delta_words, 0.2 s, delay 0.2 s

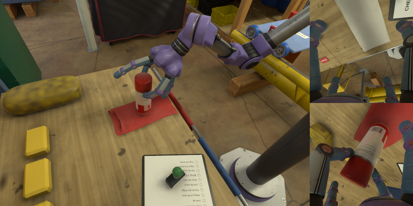R -25 466 489, -62 77 -17, 28 1 -96, 59, tips 0 -37 178, 116 0 177, 1 42 178, -116 0 177. L 270 440 -121, 8 99 -11, -66 13 74, 195, tips 0 110 179, 110 0 179, 0 -110 179, -110 0 179. Camera 616, 3 75 66, 100 -4 0

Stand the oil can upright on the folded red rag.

R down 10 close 14t500518492i500500500m499472488r500500500 L right 0
